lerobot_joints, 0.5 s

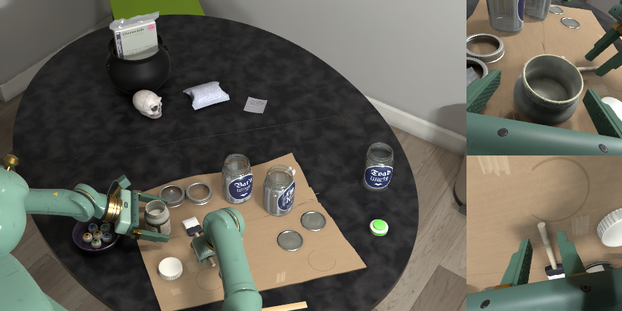R joints 73 23 -71 76 92 -81 8, 605 -73 29, 17 33 -93, -88 47 1, 34. L joints 55 40 -67 95 51 -22 -164, 605 81 54, 62 -66 -43, -73 -68 0, 110. Torso joints 246. Camera -164 -724 1354, 57 43 -70, 60 -80 -1
{"right_j1.pos": 72.7, "right_j2.pos": 23.3, "right_j3.pos": -70.9, "right_j4.pos": 75.9, "right_j5.pos": 91.6, "right_j6.pos": -80.8, "right_j7.pos": 8.2, "right_grip.pos": 31, "left_j1.pos": 55.0, "left_j2.pos": 40.0, "left_j3.pos": -67.4, "left_j4.pos": 95.3, "left_j5.pos": 51.1, "left_j6.pos": -22.2, "left_j7.pos": -163.9, "left_grip.pos": 100, "t1.pos": 246.4}

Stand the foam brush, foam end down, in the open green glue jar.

{"right_j1.pos": 71.7, "right_j2.pos": 22.9, "right_j3.pos": -70.9, "right_j4.pos": 75.3, "right_j5.pos": 90.6, "right_j6.pos": -79.6, "right_j7.pos": 7.4, "right_grip.pos": 31, "left_j1.pos": 55.0, "left_j2.pos": 40.0, "left_j3.pos": -67.4, "left_j4.pos": 95.3, "left_j5.pos": 51.1, "left_j6.pos": -22.1, "left_j7.pos": -164.0, "left_grip.pos": 100, "t1.pos": 246.5}
